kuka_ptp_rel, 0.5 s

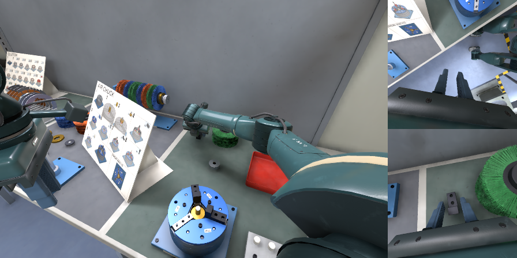R joints 64 43 -71 55 -140 67 75, 633 -490 25, 34 -46 -82, -82 -58 -2, 38. L joints 123 19 -107 101 -60 80 -31, 399 31 259, 0 0 -100, -96 27 0, 22. Torso joints 426. Base. Head -37 34. Camera 100 -53 522, 66 -50 -57, -60 -80 0

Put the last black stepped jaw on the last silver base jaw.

R: PTP_REL {A1 -0.07, A2 -0.64, A3 -0.01, A4 -1.55, A5 0.05, A6 -0.86, A7 -0.52}
